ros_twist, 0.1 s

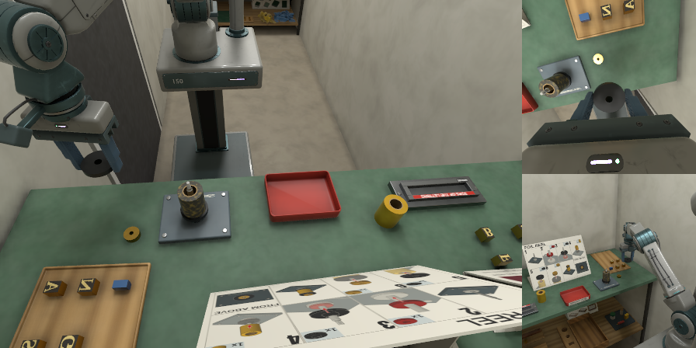R 674 -152 169, 0 0 -100, -17 -98 0, 56. Camera 1046 75 562, -63 12 -77, 13 99 4

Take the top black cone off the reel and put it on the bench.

twist: {linear: {x: -0.019, y: -0.087, z: -0.184}, angular: {x: 0.00, y: 0.00, z: 0.00}}
gripper: {position: 0.050}
